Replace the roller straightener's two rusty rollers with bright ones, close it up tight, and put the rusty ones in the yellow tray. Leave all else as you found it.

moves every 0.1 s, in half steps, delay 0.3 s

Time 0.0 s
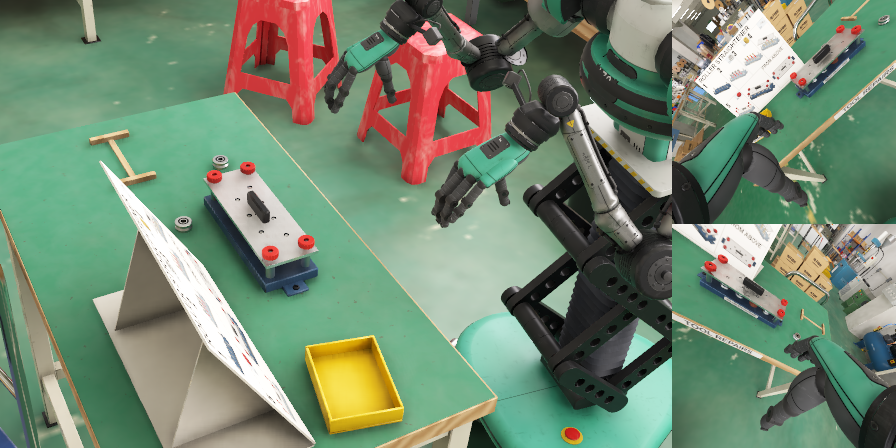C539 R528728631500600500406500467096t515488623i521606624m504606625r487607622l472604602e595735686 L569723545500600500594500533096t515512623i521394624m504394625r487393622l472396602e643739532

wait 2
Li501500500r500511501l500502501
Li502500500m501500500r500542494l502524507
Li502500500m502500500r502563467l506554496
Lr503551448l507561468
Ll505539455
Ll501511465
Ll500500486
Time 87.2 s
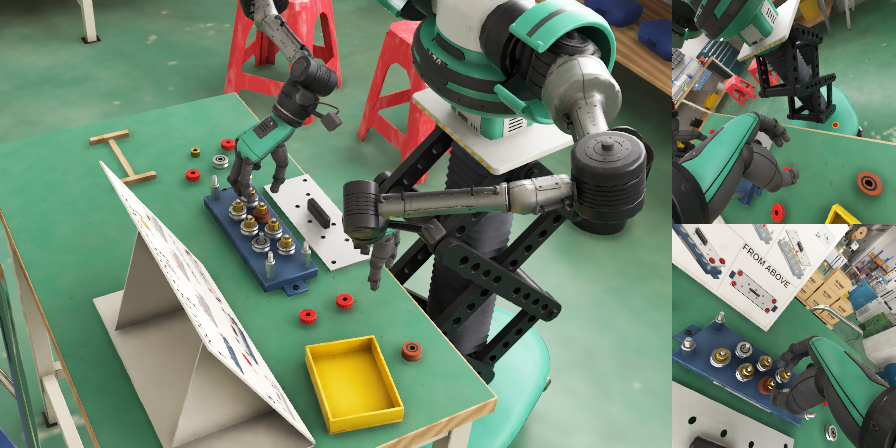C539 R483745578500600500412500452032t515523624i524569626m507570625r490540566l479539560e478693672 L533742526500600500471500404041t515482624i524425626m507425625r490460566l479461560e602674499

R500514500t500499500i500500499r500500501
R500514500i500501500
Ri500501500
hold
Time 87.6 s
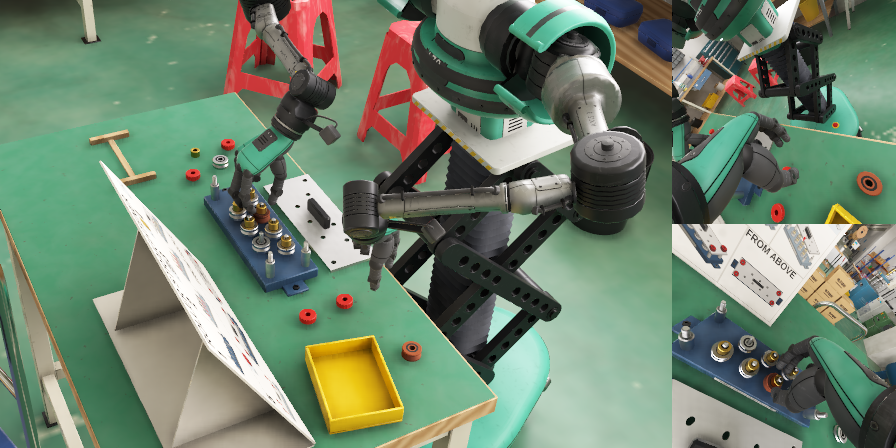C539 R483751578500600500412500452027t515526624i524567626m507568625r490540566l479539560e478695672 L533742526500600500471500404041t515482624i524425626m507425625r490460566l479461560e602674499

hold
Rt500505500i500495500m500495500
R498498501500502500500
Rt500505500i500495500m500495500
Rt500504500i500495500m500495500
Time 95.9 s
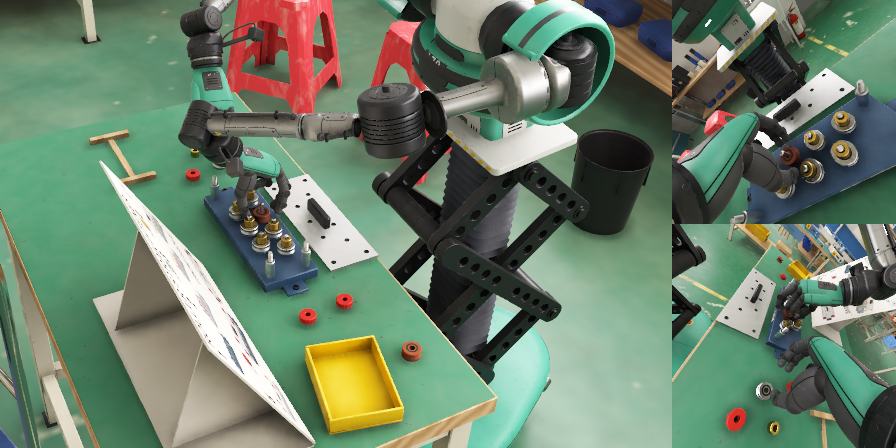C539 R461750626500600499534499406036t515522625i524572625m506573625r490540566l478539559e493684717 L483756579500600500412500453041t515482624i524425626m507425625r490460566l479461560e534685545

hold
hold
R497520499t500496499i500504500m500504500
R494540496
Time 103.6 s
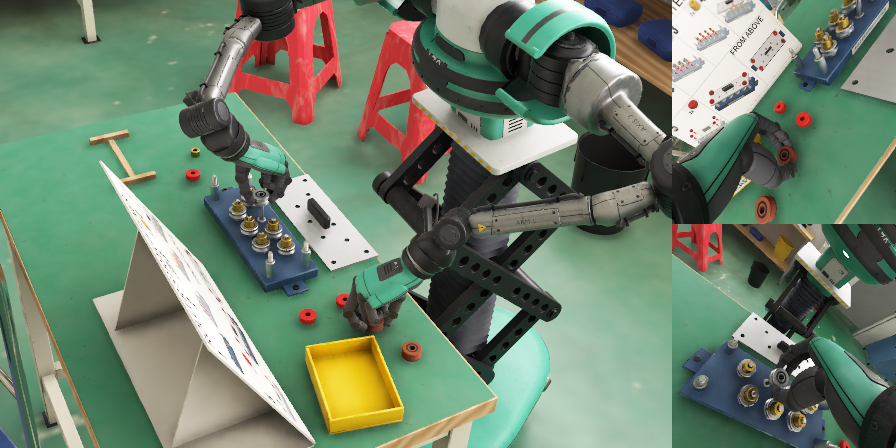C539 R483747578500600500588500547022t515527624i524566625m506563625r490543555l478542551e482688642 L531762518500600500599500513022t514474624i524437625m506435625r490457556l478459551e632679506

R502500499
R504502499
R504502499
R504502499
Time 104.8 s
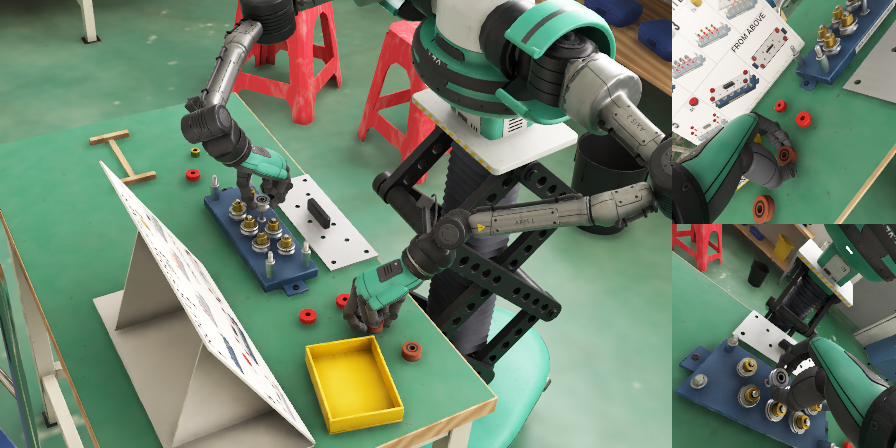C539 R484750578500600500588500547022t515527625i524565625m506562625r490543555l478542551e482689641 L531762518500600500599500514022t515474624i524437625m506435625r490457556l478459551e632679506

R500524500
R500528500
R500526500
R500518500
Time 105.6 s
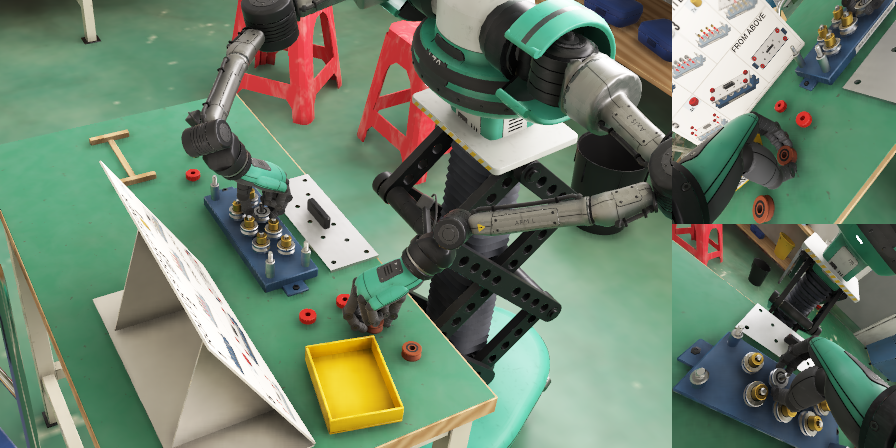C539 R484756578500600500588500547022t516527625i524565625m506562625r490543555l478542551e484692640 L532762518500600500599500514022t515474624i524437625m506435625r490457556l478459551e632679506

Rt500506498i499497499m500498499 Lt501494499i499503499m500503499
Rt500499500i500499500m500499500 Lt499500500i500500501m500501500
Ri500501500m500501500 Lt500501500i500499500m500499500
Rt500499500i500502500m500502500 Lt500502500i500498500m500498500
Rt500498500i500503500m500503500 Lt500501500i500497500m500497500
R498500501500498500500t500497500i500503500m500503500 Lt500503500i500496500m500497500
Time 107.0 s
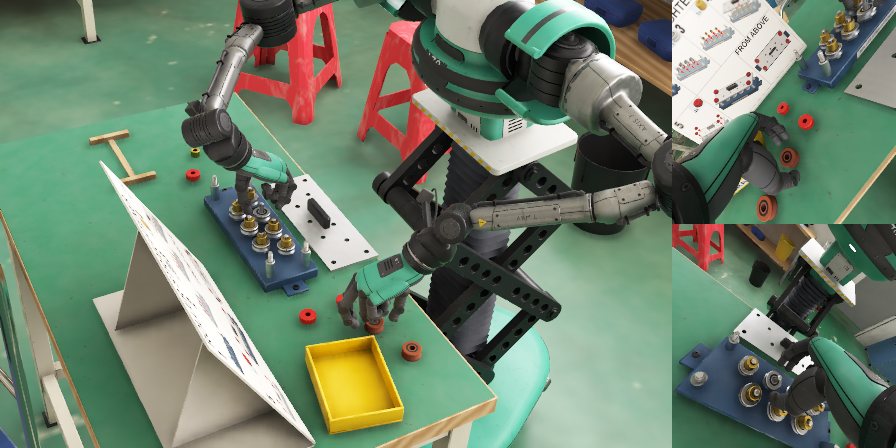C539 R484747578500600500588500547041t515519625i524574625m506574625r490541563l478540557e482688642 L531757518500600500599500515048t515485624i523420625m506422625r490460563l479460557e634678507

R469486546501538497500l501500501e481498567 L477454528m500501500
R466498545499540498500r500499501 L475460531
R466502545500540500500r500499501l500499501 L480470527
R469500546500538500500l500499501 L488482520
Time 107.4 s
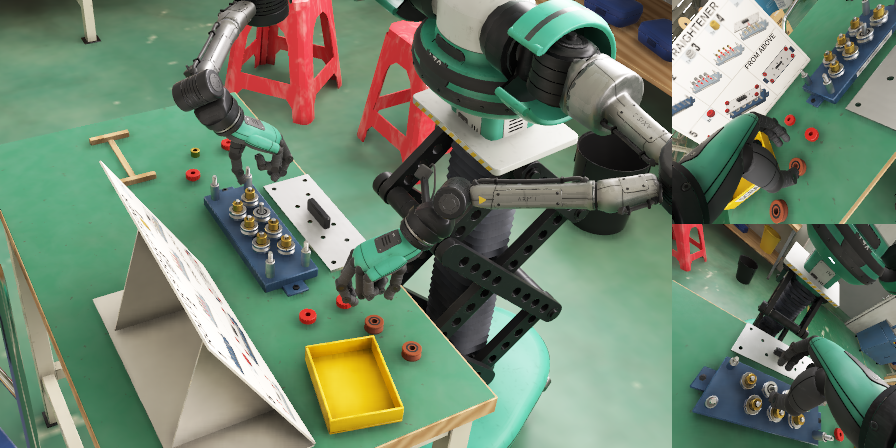C539 R479738585500600500596500529041t515519625i524574625m507575625r490541565l478540558e478685653 L528747522500600500599500515041t515481624i523425625m506425625r490460566l479460559e633678506

R471498548500538500500 L494490511
R471498548500540500500
R469498548500540500500
R469498548499538498500e505494564
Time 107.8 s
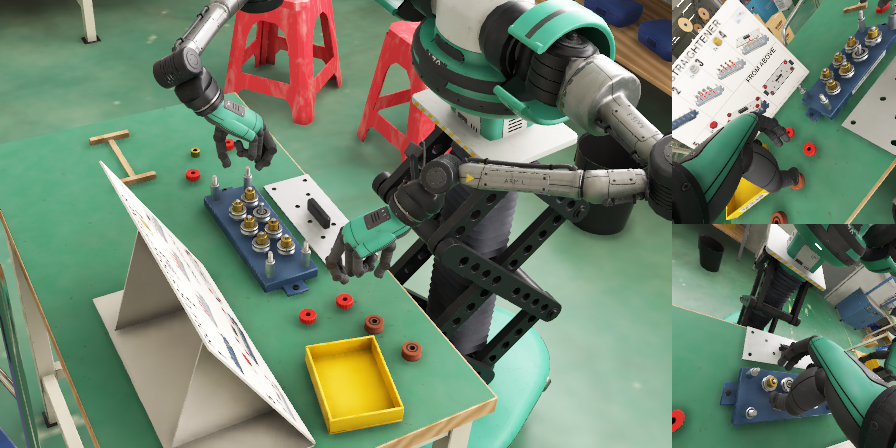C539 R472738595500600500600500501041t515518625i524574625m507575625r490540566l479539560e476686668 L525743526500600500599500515041t515481624i523425625m506425625r490460566l479460559e629677505

R469498546499538498500e509494563
R470500546500540500500e511494562
R472506545500540500500
R470510546500538500500
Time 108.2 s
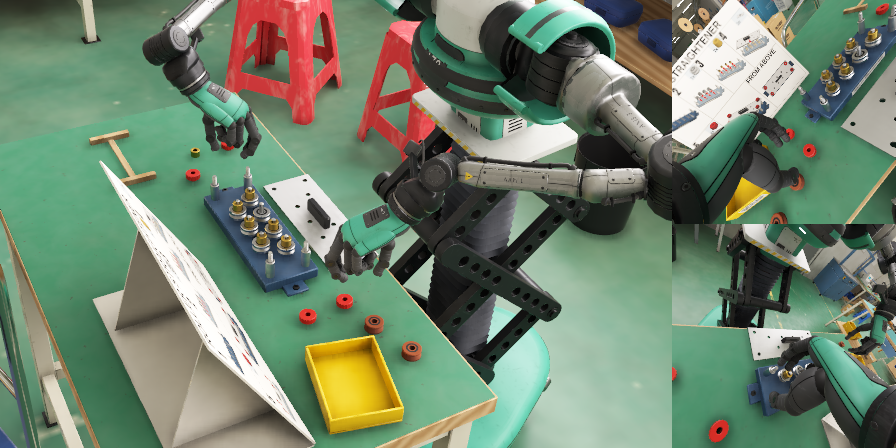C539 R466738605500600500596500472041t515518625i524574625m507575625r490540566l479539560e477685682 L525742526500600500599500515041t515481624i523425625m506425625r490460566l479460559e629677505

R470516544500538500500
R472522543500538500500
R472524545500540500500
R473524547500540500500
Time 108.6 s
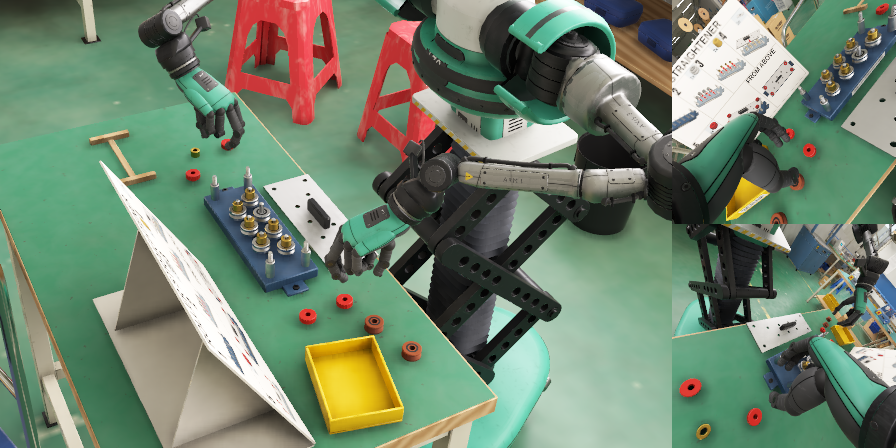C539 R459740615500600500584500445041t515518625i524574625m507575625r490540566l479539560e480685695 L525742526500600500599500515041t515481624i523425625m506425625r490460566l479460559e629677505

R472524545500538500500
R472522543500538500500
R472522543500540500500
R475522542500540500500
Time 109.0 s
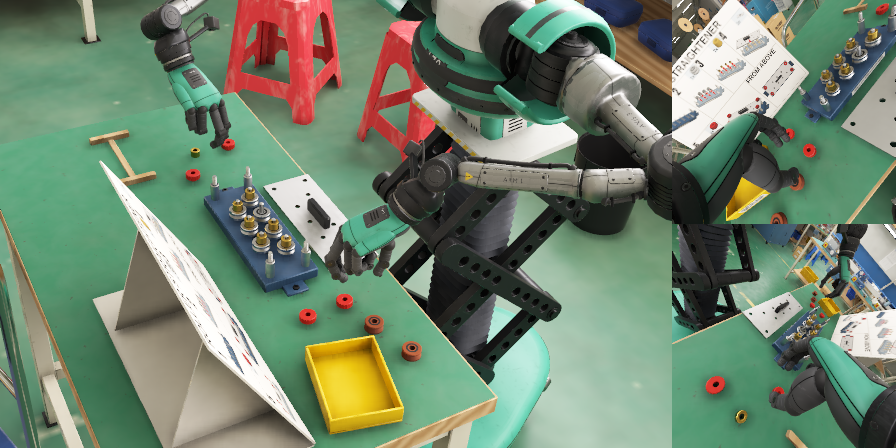C539 R453745624500600500564500423041t515518625i524574625m507575625r490540566l479539560e485686705 L525742526500600500599500515041t515481624i523425625m506425625r490460566l479460559e629677505

R481522533500538500500
R486522525501532502500
R492514512501520502500e510492515
R499506503
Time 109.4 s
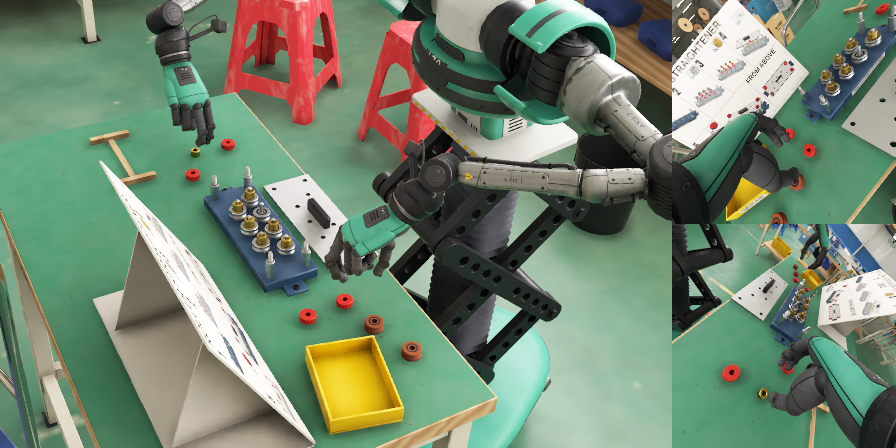C539 R448750633501600500539500408041t515518625i524574625m507575625r490540566l479539560e490685713 L525742526500600500599500515041t515481624i523425625m506425625r490460566l479460559e629677505

hold
hold
hold
R499522498t500505500i500495500m500495500
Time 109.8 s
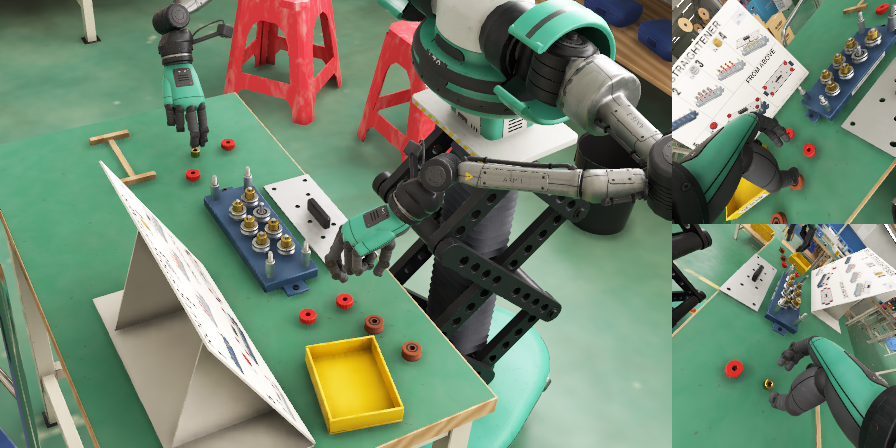C539 R447752634500600500531500405041t515518625i524574625m507575625r490540566l479539560e492684715 L525742526500600500599500515041t515481624i523425625m506425625r490460566l479460559e629677505

R500542496
R501548497t500503500i499500500m500499500
R500538500t500507499i499498500m500498500r500500499l500500499
R499522503t500502500i500499500r499500500l501500500
R500508500t500505499i500496500m499496499r500500499l500500499
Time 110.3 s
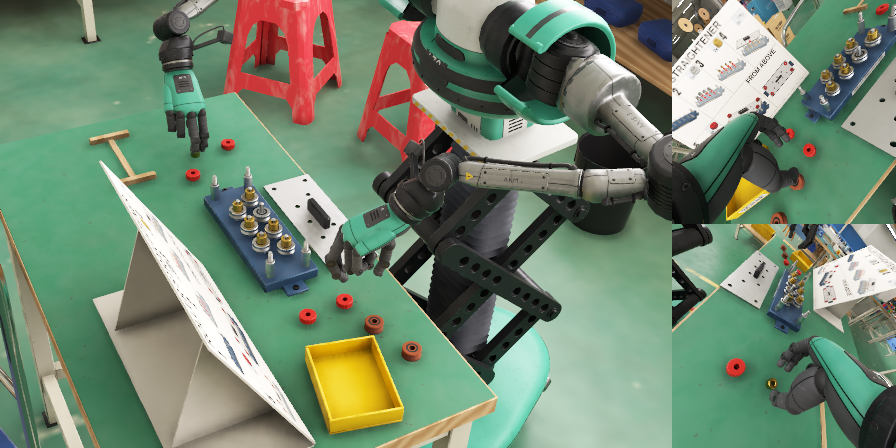C539 R447758634500600500531500405033t515523625i524570625m507571625r490540566l479539560e491687713 L525742526500600500599500515041t515481624i523425625m506425625r490460566l479460559e629677505

Rt500498500i501500500m500499500r500500501l500500501
hold
Ri500501500
Rm500501500
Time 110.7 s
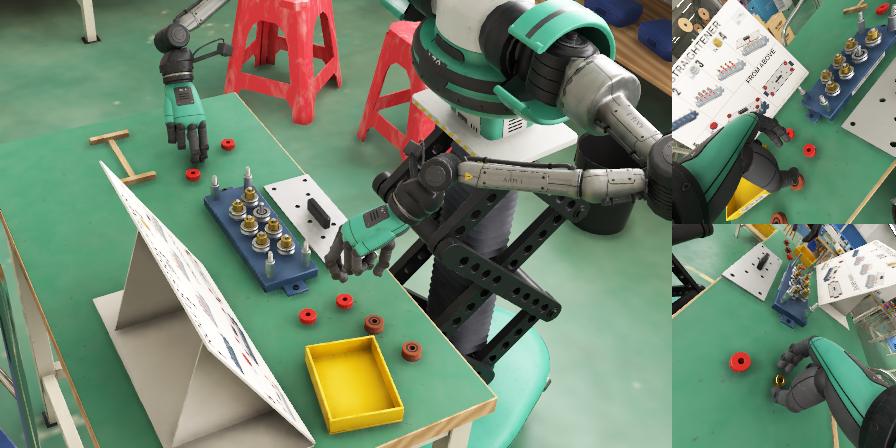C539 R447762634500600500531500405027t515527624i524569625m506569625r490540566l479539559e491688713 L525742526500600500599500515041t515481624i523425625m506425625r490460566l479460559e629677505

Rt500502500i500498500m500497500
R501500502t500504500i500496500m500495500
hold
R499500503t500504500i500495500m500495500
Rt500504500i500495500m500495500
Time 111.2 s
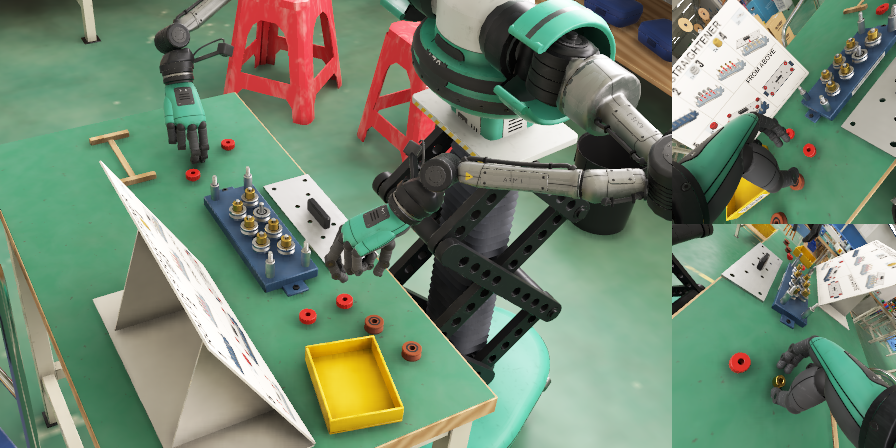C539 R447762634500600500531500405026t515526624i524568625m507567625r490540567l478539560e491688713 L525742526500600500599500515041t515481624i523425625m506425625r490460566l479460559e629677505

Ri500495500m500495500
Rt500504500i500495500m500495500
R499500498i500495500m500495500
Rt500504500i500495500m500495500
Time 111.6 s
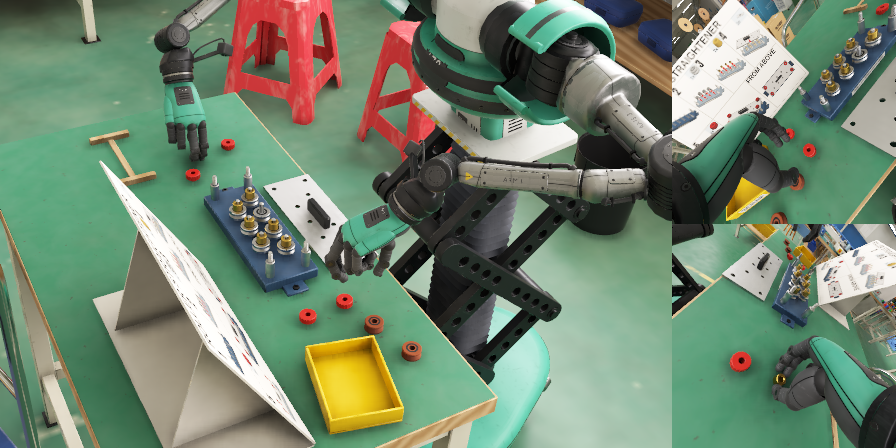C539 R447762634500600500531500405016t515530624i524562625m507560625r490540567l478539560e491688713 L525742526500600500599500515041t515481624i523425625m506425625r490460566l479460559e629677505

Rt499499500i500494500m500501500
R498500501t500504499i499499499m500498499r500500499l500500499
Rt500509497i499498498m499496498r500500497l501501498
R500496500500502500500t501512497i499498498m499495498l501500497
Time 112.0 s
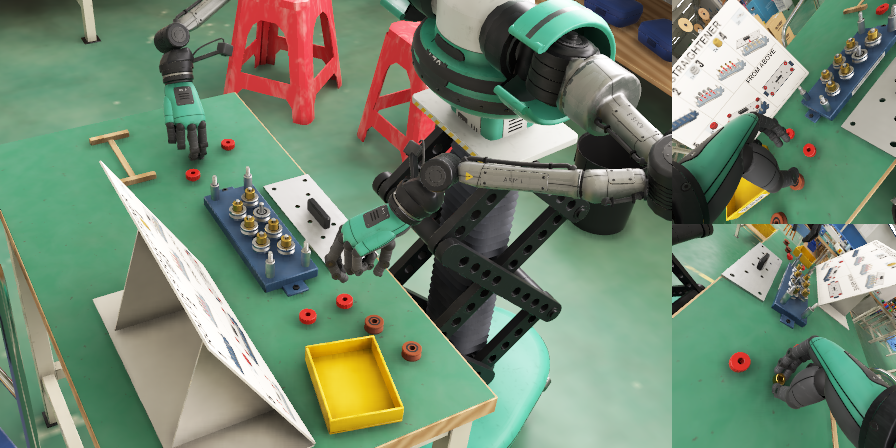C539 R447762634500600500531500405011t515531625i524557626m507557626r490540567l478539560e491688713 L525742526500600500599500515041t515481624i523425625m506425625r490460566l479460559e629677505

R502478499500514500500t501509498m500497499r500500497l501501497
R501458497500528500500i499496499m500496498r500500497
R505446492500536500500i499495499r500500497l500500498
R511444483498538501500t501508498r500500497l500500498
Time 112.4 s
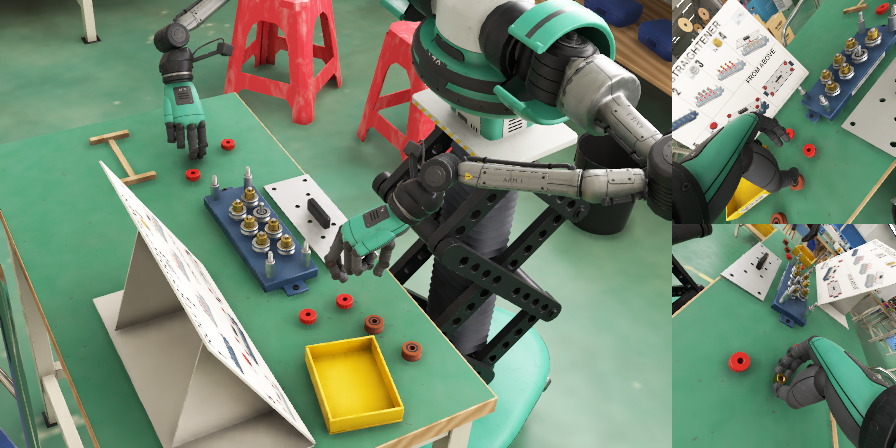C539 R447760634500600500527500404009t515533624i524558625m506557625r490540564l479539557e491687714 L525743526500600500599500515041t515481624i523425625m506425625r490460566l479460559e629677505

R519452471498538501500t501509497r500500497l500500498
R528462461500538500500t501511497i499494498m500495498l500501498
R534468450500538500500r500501497l500501498
R540468442500540500500l500501498
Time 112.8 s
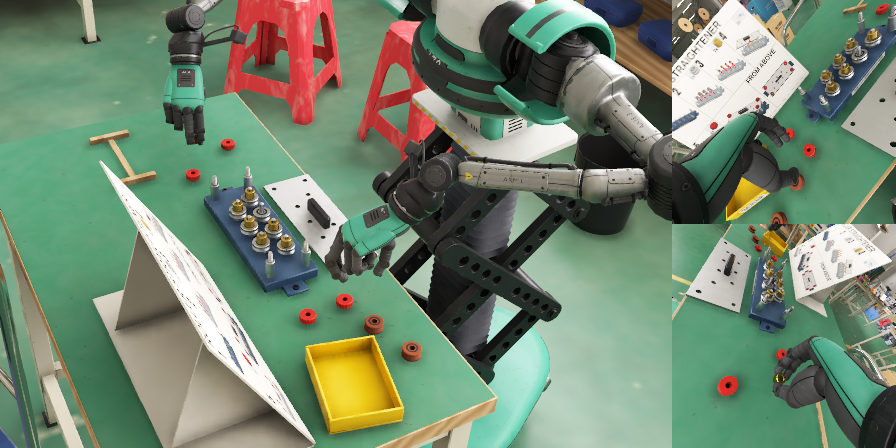C539 R449749630500600500500500400009t515533624i524558626m506557625r490540560l479540555e495683719 L525742526500600500599500515041t515481624i523425625m506425625r490460566l479460559e629677505

R544468436499540498500i498494498l500501498e485490484
R543472434499540498500r499501499
R542476432500540500500
R543482434500540500500
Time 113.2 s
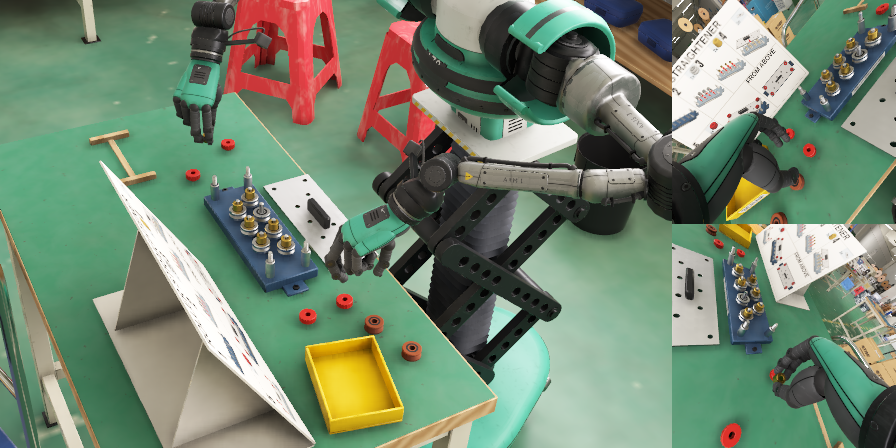C539 R457743618500600500472500404009t516533624i524558625m506557625r490541557l478541552e494681718 L525742526500600500599500515041t515481624i523425625m506425625r490460566l479460559e629677505

R544486430500540500500r500501499
R545492427500540500500
R542496426498540501500
R541498424498540501500e458516403
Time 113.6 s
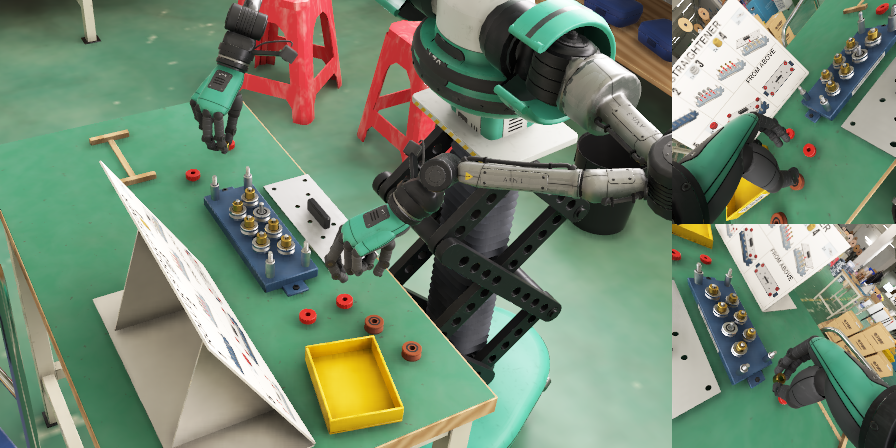C539 R466739604500600501446501416009t515533624i524558625m506557625r490542557l478542551e487682709 L525742526500600500599500515041t515481624i523425625m506425625r490460566l479460559e629677505

R545500427500540500500
R544502431500540500500
R541512439500536500500
R534526448500528500500
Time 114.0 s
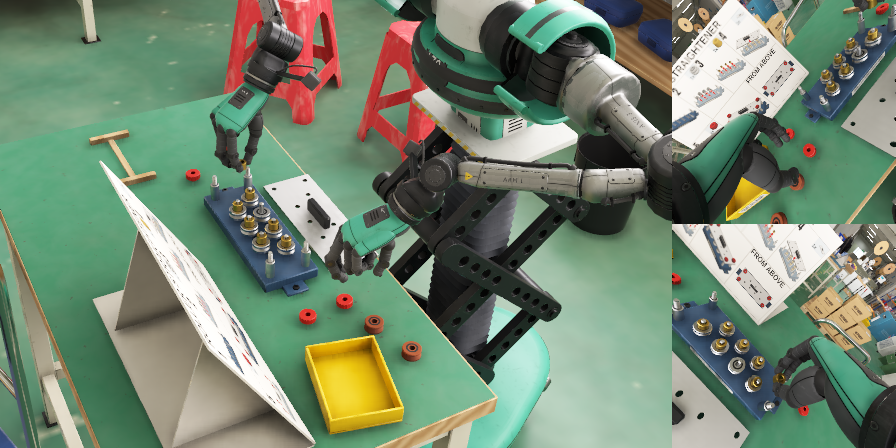C539 R476738588500600500424500435009t515533624i524558625m506557625r490542556l478542551e479686689 L525743526500600500599500515041t515481624i523425625m506425625r490460566l479460559e629677505

R521536471500516500500
R510536492
R503522501e501504497
R501508502
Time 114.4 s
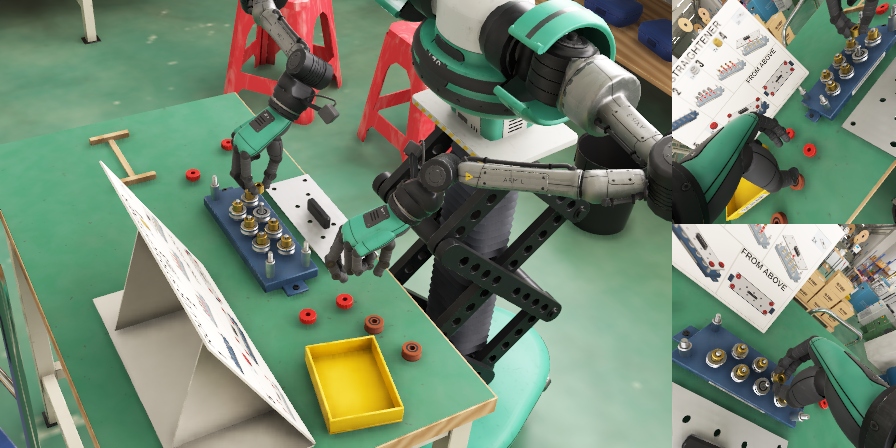C539 R483743578500600500412500452009t515533624i524558625m506557625r490542556l478542551e477692671 L525743526500600500599500515041t515481624i523425625m506425625r490460566l479460559e629677505

hold
hold
hold
hold
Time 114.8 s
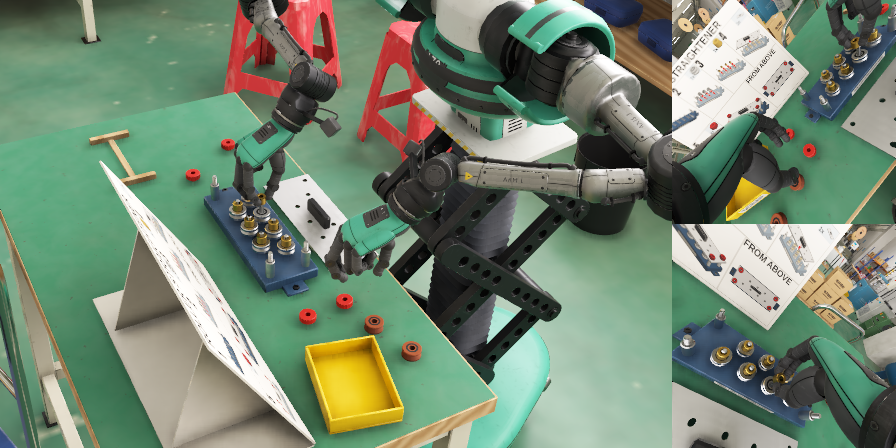C539 R483746578500600500412500453009t515533624i524558625m506557625r490542556l478542551e477693671 L525742526500600500599500515041t515481624i523425625m506425625r490460566l479460559e629677505

R501500504
R503500507
R502502506
R501504502
R500510500
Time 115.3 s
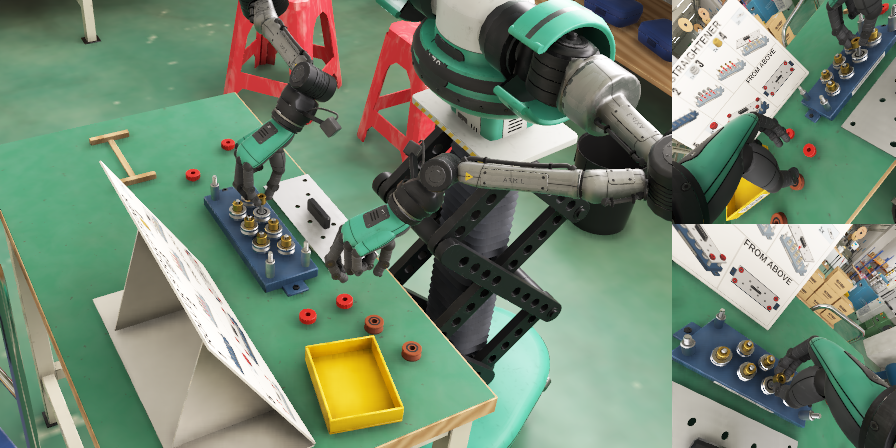C539 R483746578500600500412500452009t515533624i524558625m506557625r490542556l478542551e477693672 L525742526500600500599500515041t515481624i523425625m506425625r490460566l479460559e629677505

R500512500
R500512500
R500510500
hold
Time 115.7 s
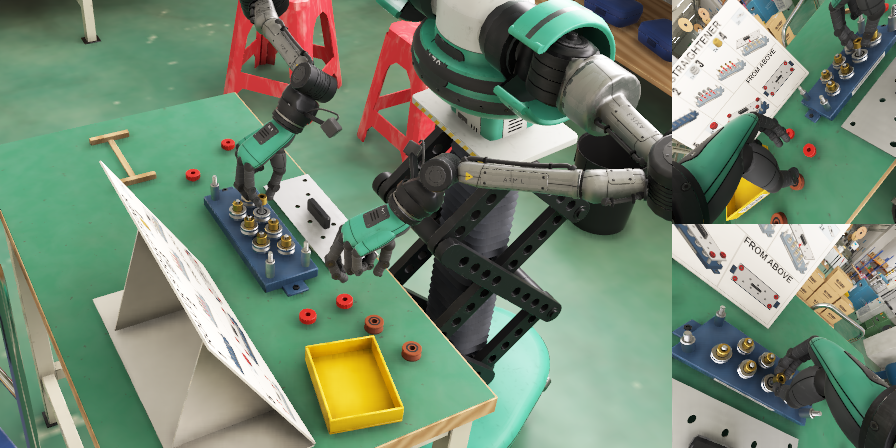C539 R483748579500600500412500453009t515533624i524558625m506557625r490542556l478542551e478694672 L525742526500600500599500515041t515481624i523425625m506425625r490460566l479460559e629677505

R501500502
hold
hold
R500508500
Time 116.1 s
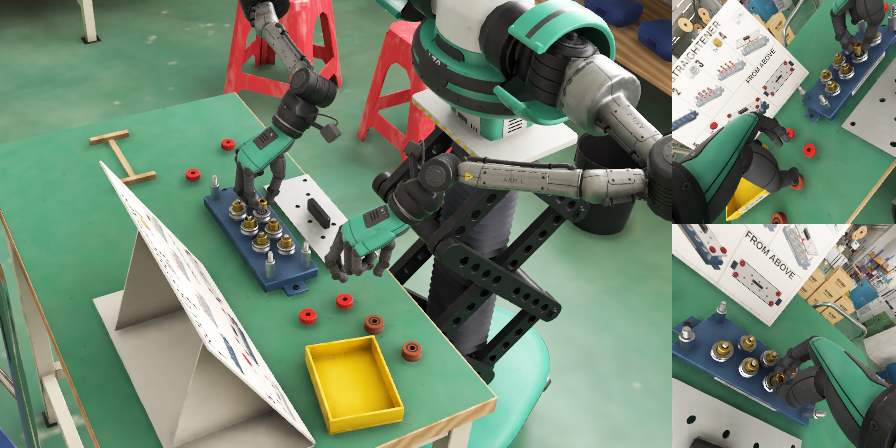C539 R483749579500600500412500452009t515533624i524558625m506557625r490542556l478542551e478694672 L525742526500600500599500515041t515481624i523425625m506425625r490460566l479460559e629677505

R500516500
R500516500
R501510502
R501504502
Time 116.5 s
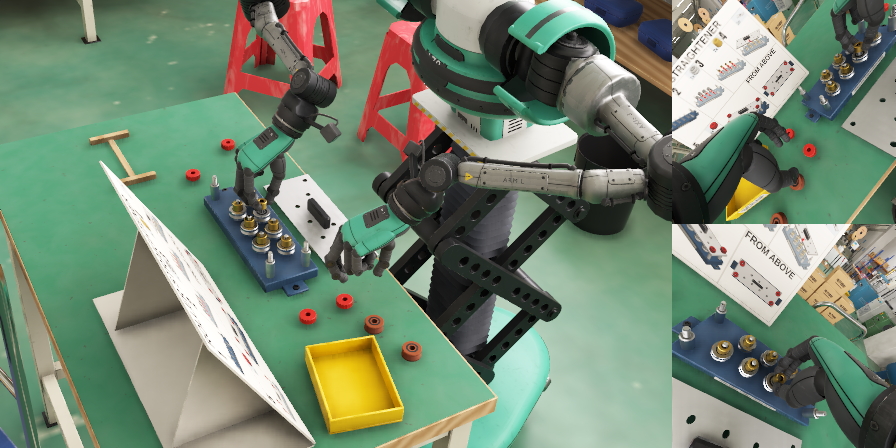C539 R483751579500600500412500452009t516533624i524558626m506557625r490542556l478542551e478695672 L525742526500600500599500515041t515481624i523425625m506425625r490460566l479460559e629677505

hold
hold
Rt500505499i499497499m500498499
Rt500501500i500500501m500499500 Lt500496500i500502500m500502500r500500499
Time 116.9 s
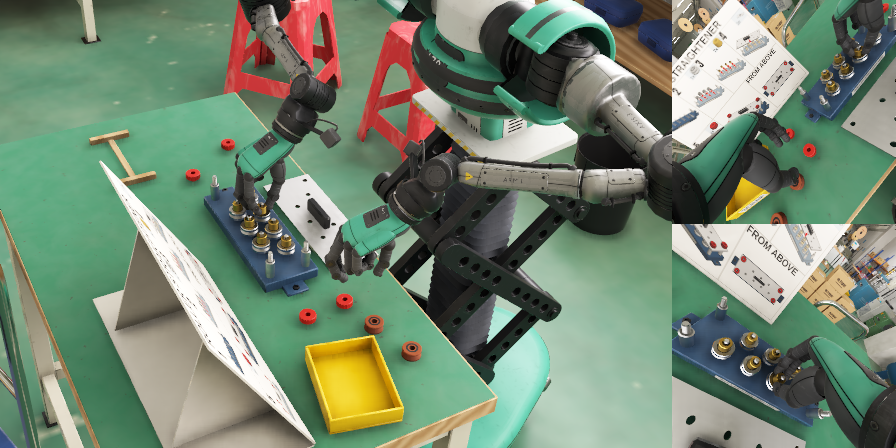C539 R483752579500600499412500452010t515532625i524558626m506557625r490542556l478542551e478695672 L525742526500600500599500515040t515481624i523426625m506426625r490460566l479460559e629677505

Rt500499500i500501500m500501500 Lt500499500r500500501
Rt500499500i500502500m500502500 L499498503t500498500i500501500m500501500r500500501
Rt500498500i500503500m500503500 L494494517500498500500t500494499i500503499m500503499r500500499l500500499
R501498502t500497500i500504500m500503500 L488490535500494500500t500499500i500501500m500501500r499500500l500500501
R499476503t500492500i500511500m500511500r500500503l500499501 L474484551500490500500t500496500i500502500m500502500r500500499l501500500e445488480
R494450502500498500500t500490499i500514499m500515499r500499504l501498505 L459478561500488500500t500503501i500499501m500499501r500500501l500500501e418480476
R490434512500494500500t500493500i500509500m500511500r500497505l500499504 L454482565500488500500e401474478
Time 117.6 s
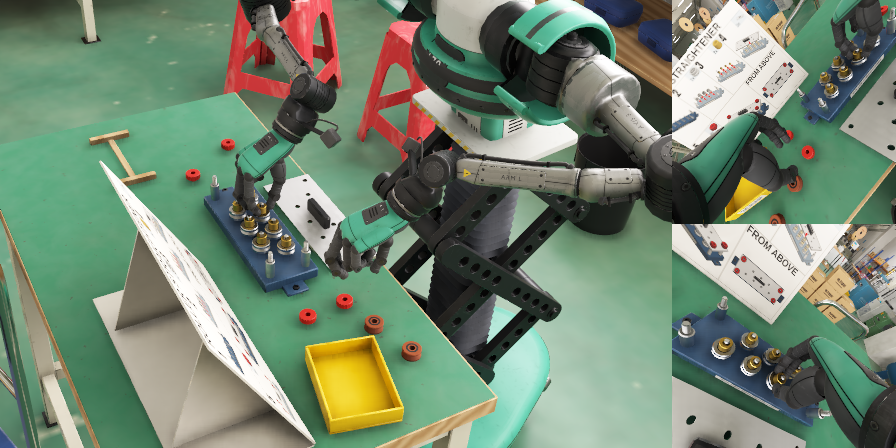C539 R483752579500600500412500452015t515530625i524561626m506560625r490542556l478542551e478696672 L524741530500600500599500517032t515476624i523429625m506429625r490460565l478460559e627677503

R485432527500486500500m500504500r500499505l500499503 L459494572500488500500
R474454551500474500500r500500504l500500502 L466498578500486500500
R466480569500466500500r500501503 L472500584500486500500
R462496579500462500500r500500502l501500502e529472615 L484510587500486500500
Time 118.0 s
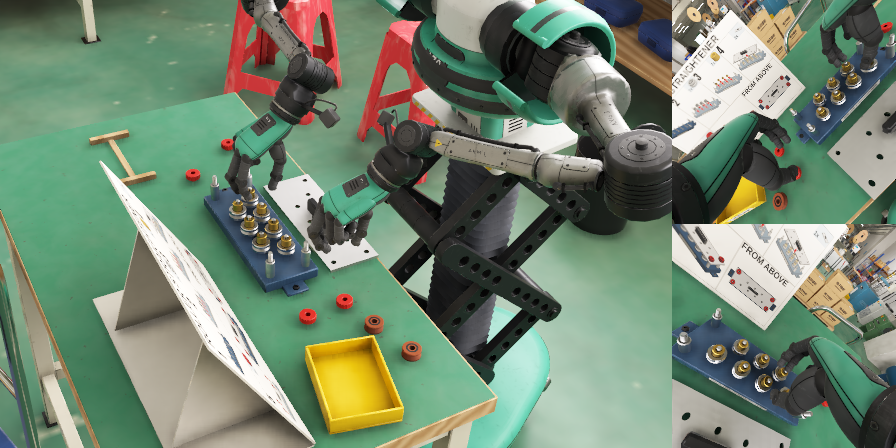C539 R481740582500600500415500448037t515521624i524573626m506573625r490540562l478540555e477690677 L515739543500600500597500525036t515479625i523428626m506428625r490460566l478460560e607672499

R462500579502462499500r500500502 L494520590500486500500
R460500575501462497500l500500502 L499526592500486500500e382512533
R460500575499462498500 L501528592500486500500e382518545
R459504576500462500500l500500501 L496528585500488500500e392526554
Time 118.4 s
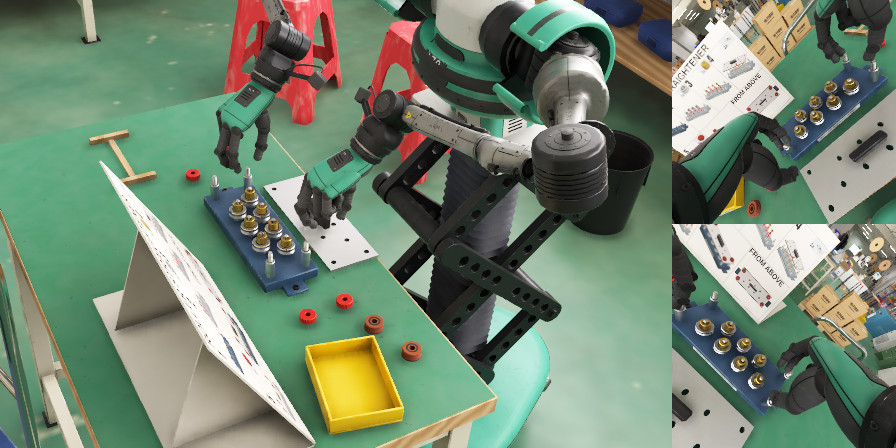C539 R473738597500600500431500427037t515521625i524573626m506573625r490540565l479540558e483684700 L511741561500600500594500535036t515479625i523427626m506428625r490460566l478460560e583673501

R459508576500460500500 L490526575500488500500e408528555
R460512575500460500500l501499501 L487520556500490500500
R462512573500462500500 L489514538500494500500
R469516563500468500500 L493508520
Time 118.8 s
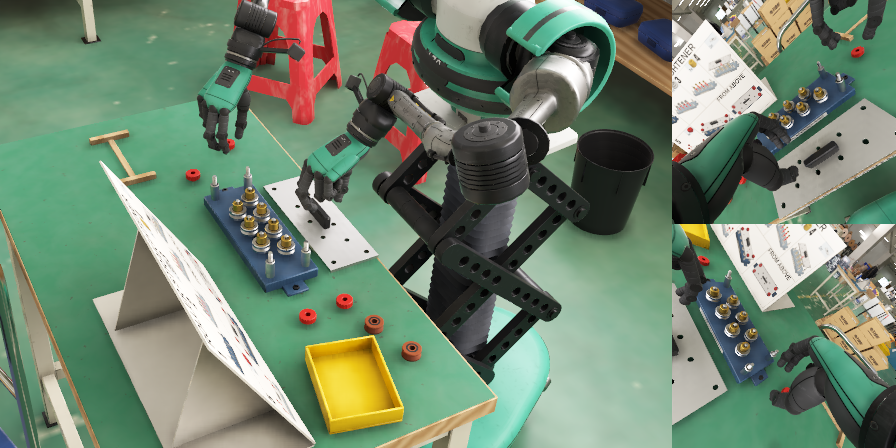C539 R465739613500600500455500411037t515521625i524573626m506573625r490541566l478540559e493680717 L510747579500600500590500544036t515479625i523427626m506428625r490460566l478460560e560678512

R477516552500474500500
R490510530500484500500
R497504510
hold
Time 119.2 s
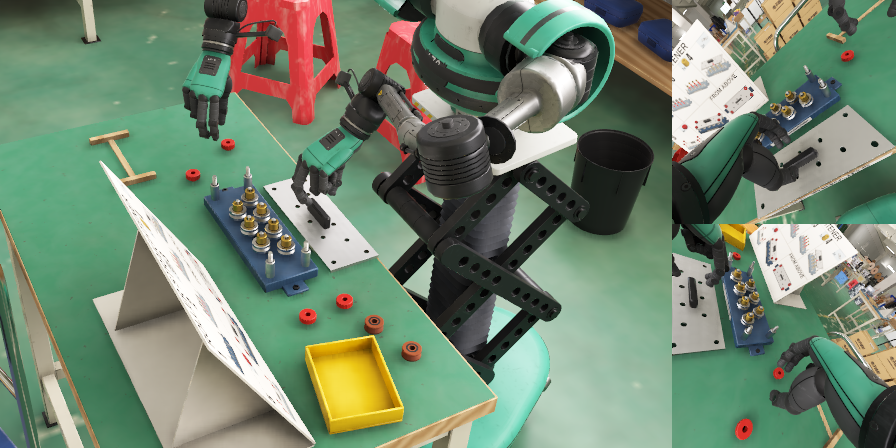C539 R458742627500600500477500403037t515521625i524573626m506573625r490541566l479539560e500679724 L508749585500600500588500547036t515479625i523427626m506428625r490460566l478460560e554680516

hold
L499522498500498500500
R500498500 L499546496
L499552498
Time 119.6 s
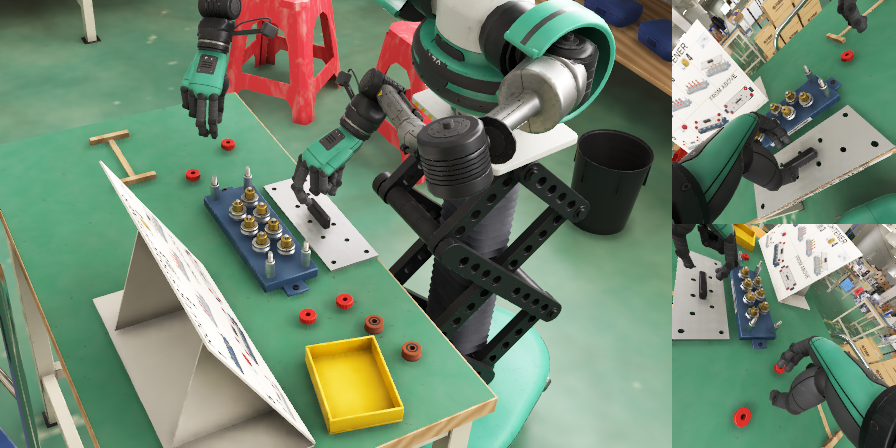C539 R457742628500600500479500402037t515521625i524573626m506573625r490541566l479539560e500679724 L508749585500600500588500547036t515479625i523427626m506428625r490460566l478460560e554680516

L500542500e497516508
L500524500
L503508501
hold
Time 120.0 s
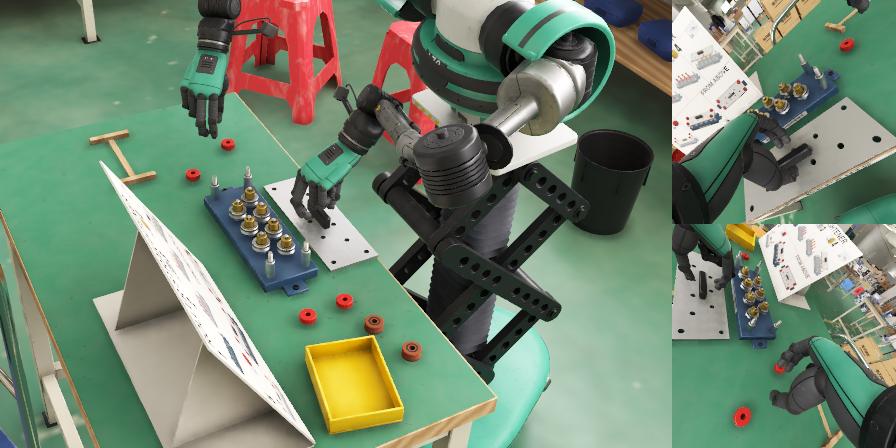C539 R457742628500600500479500402037t515521625i524573626m506573625r490541566l479539560e500679724 L508758584500600500588500547036t515479625i523427626m506428625r490460566l478460560e553685517

hold
hold
L499498503t500494500i500506500m500505500
hold
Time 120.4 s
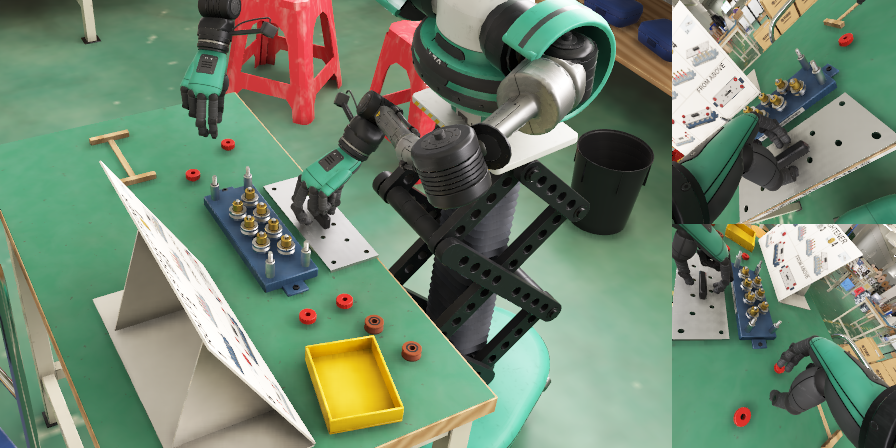C539 R457742628500600500479500402037t515521625i524573626m506573625r490541566l479539560e500679724 L508759584500600500588500547036t515479625i523427626m506428625r490460566l478460560e553685518

Lt500494500i500506500m500506500
L501500502t500495500i500506500m500506500
Lt500495500i500506500m500506500
Lt499495500i500506500m500506500
L498498501t499495500i500506500m500506500
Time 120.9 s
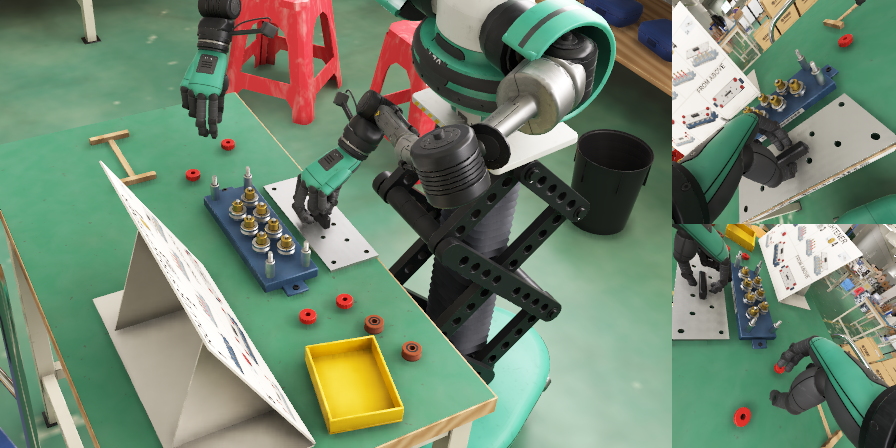C539 R457742628500600500479500402037t515521625i524573626m506573625r490541566l479539560e500679724 L508759585500600500588500547022t516472625i524435626m506435626r490460566l478460560e553686518

Lt500497500i500506500m500506500
Lt500500499i500507500m500506500
Lt500496499i500503499m500501499
Lt502477492i498510495m499509495r500500498l501500499
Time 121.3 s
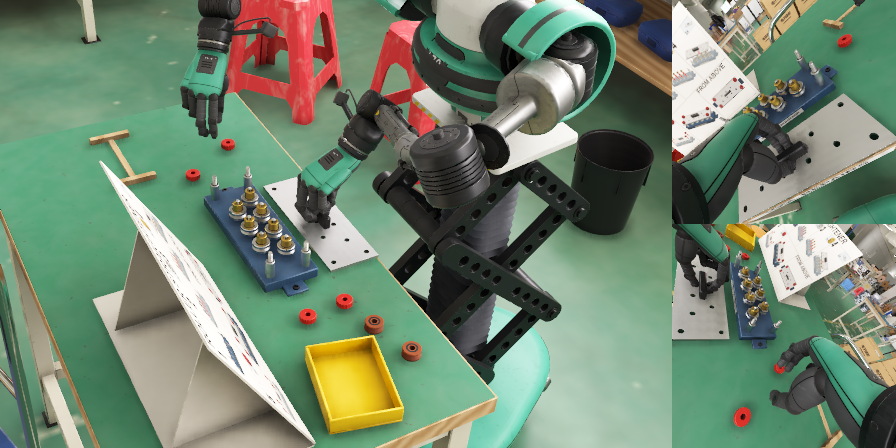C539 R457742628500600500479500402037t515521625i524573626m506573625r490541566l479539560e500679724 L508759585500600500588500547012t515469625i524442626m506442626r490460566l478460560e553686518

Lt505459481i496518491m499516490r500500497l501500497
L502500499500498500500t508449469i494525487m498523486
Lt508451469i494525487r500500497l501500497
L500498500t507451469i493525487m495523486r500500497
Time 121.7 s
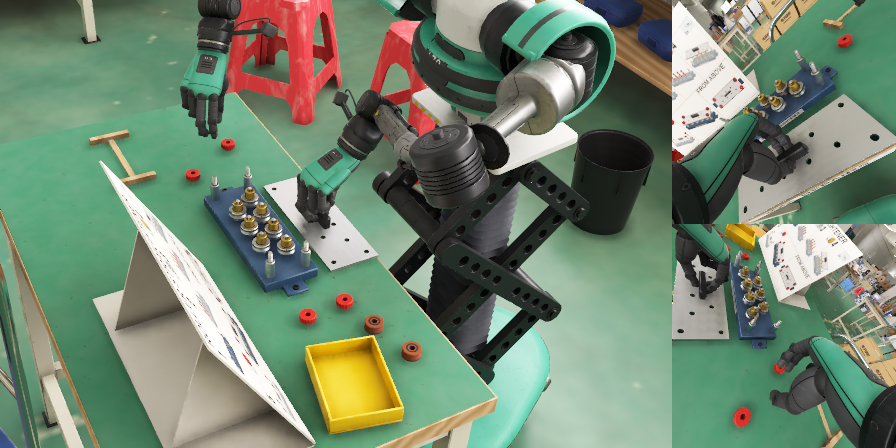C539 R457742628500600500479500402037t515521625i524573626m506573625r490541566l479539560e500679724 L508759585500600500588500548008t515467624i524444625m507444625r490460565l479460558e553686518

Lm497524485r500500497l500500498
Li494526486r500500497l500500498
L499494498
L501474497r500499497l500499498
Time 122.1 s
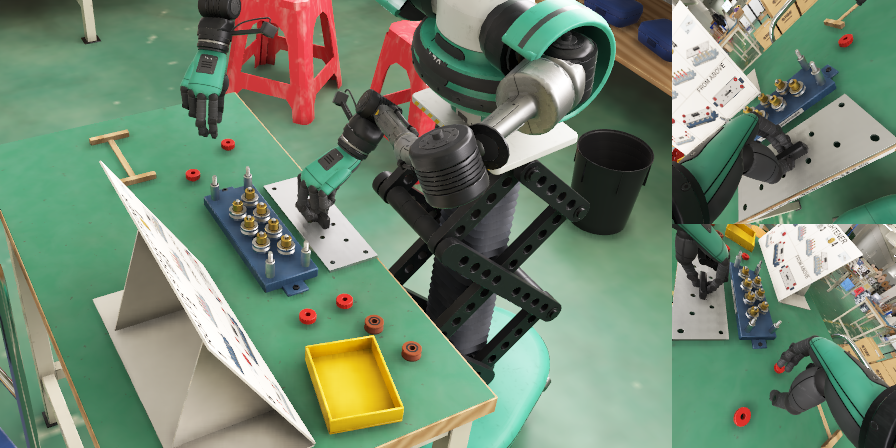C539 R457742628500600500479500402037t515521625i524573626m506573625r490541566l479539560e500679724 L508759585500600500588500548007t515466624i524444625m507443625r490460561l479460555e553686518

L502448499
L503430501e502462493
L500424500r500499498l500499498
L492422497
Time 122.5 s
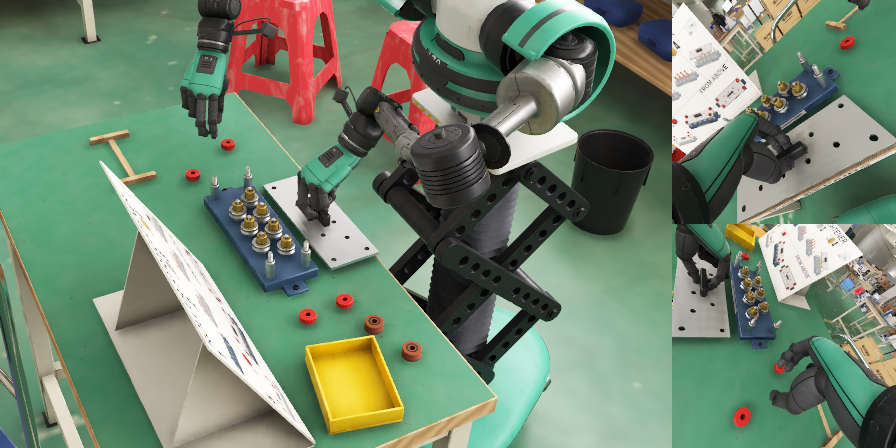C539 R457742628500600500479500402037t515521625i524573626m506573625r490541566l479539560e500679724 L508754585500600500588500548007t514466624i524444625m506443625r490460558l479459553e553684517

L479426489
L451452474499500503500r499498499
L424480459498502505500e512482491
L410494451498502505500e507488495
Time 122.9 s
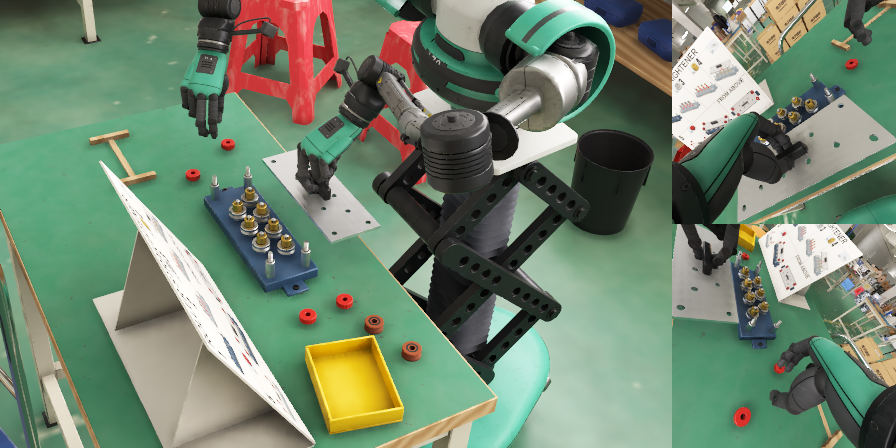C539 R457742628500600500479500402037t515521625i524573626m506573625r490541566l479539560e500679724 L506739584500600500588500548007t514466624i524444625m506443625r491459556l478459551e555676515

L410498449498502505500e502494499
L427502462498500505500e498502501
L449504474e495504504
L474502489e495502504
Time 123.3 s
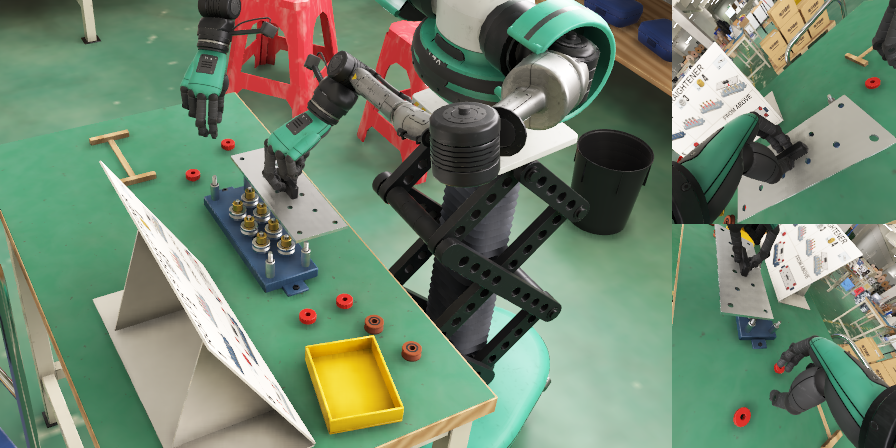C539 R457742628500600500479500402037t515521625i524573626m506573625r490541566l479539560e500679724 L489737574497600498588503547007t514466624i524444625m506443625r490457556l478458551e556674514

L490500497
hold
hold
hold
